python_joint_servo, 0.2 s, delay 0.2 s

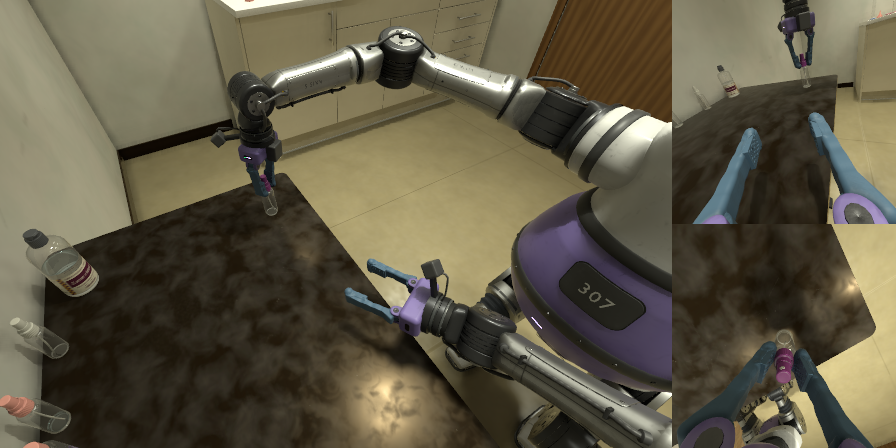R joints 112 59 -117 63 -78 86 51, 556 -549 100, 4 -3 -100, -76 -65 -1, 21. L joints 91 1 -116 89 147 28 132, 498 -229 78, 42 -90 -14, -90 -43 0, 60. Torso joints 65. Camera 702 32 578, -34 -60 -73, -86 51 -1
right.servo_j([1.961, 1.021, -2.049, 1.102, -1.358, 1.496, 0.899])
right.gripper.move(0.021)
left.servo_j([1.586, 0.010, -2.025, 1.557, 2.559, 0.497, 2.304])
left.gripper.move(0.060)
torso.move(0.065)

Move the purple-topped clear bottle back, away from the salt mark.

right.servo_j([1.926, 1.025, -2.048, 1.058, -1.368, 1.465, 0.816])
right.gripper.move(0.000)
left.servo_j([1.584, 0.010, -2.025, 1.556, 2.556, 0.496, 2.304])
